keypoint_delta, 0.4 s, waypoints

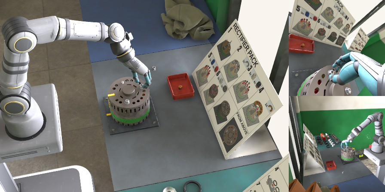R -35 1134 1026, -1 100 -1, 81 0 -59, 21, tips 13 23 104, 20 56 105, 6 57 105. Base. Camera 1279, -2 76 65, 100 2 0

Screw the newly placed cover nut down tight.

R499500499488500472512500530t500499500i500500500
